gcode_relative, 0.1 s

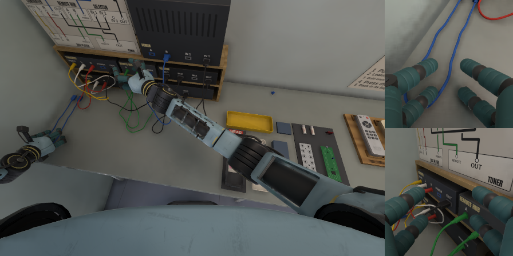R 593 247 1015, 70 72 -4, 72 -70 0, 49, tips 19 -33 131, 19 33 131, -19 33 131, -19 -33 131. L 417 574 828, 79 19 -59, 23 -97 0, 23, tips 19 19 131, 19 -19 131, -19 -21 132, -19 19 131. Base. Head 0 60. Camera 119 3 1414, 49 0 -87, 0 -100 0

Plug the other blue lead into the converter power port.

T1 G91 G1 X0.0 Y0.0 Z0.0 A0.0 B0.0 C0.0 S49.4
T2 G91 G1 X-2.8 Y-4.9 Z0.0 A0.0 B0.0 C0.0 S22.8
